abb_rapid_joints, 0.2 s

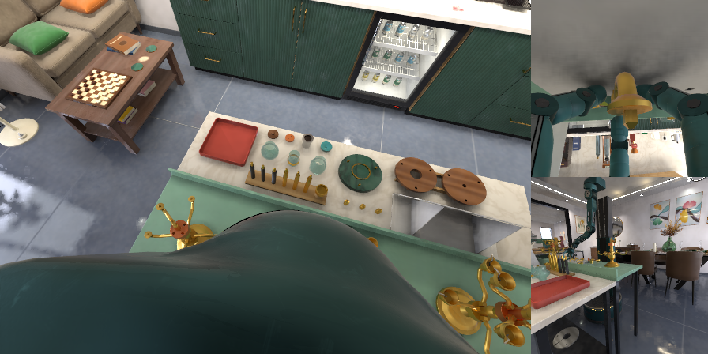R joints 76 0 66 26 -33 -145, 287 -292 810, 71 10 -70, 27 87 40, 31, tips 0 -24 152, 20 12 152, -21 12 153. Torso joints 844. Base. Camera 91 18 1719, 44 13 -89, 28 -96 0
MoveAbsJ [76.1,0.1,65.7,26.3,-33.3,-144.5], vmax, fine, tool0;
g_MoveTo 30.7;
Set_thumb [0.0,-23.5,152.2];
Set_index [20.5,11.8,152.1];
Set_middle [-20.6,11.9,152.8];
Set_torso [844.2];
Set_base [0.0,0.0,0.0];

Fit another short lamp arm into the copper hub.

MoveAbsJ [76.1,0.2,65.1,26.5,-33.0,-144.8], vmax, fine, tool0;
g_MoveTo 31.0;
Set_thumb [0.0,-24.4,153.2];
Set_index [20.7,11.5,152.1];
Set_middle [-20.3,12.5,151.9];
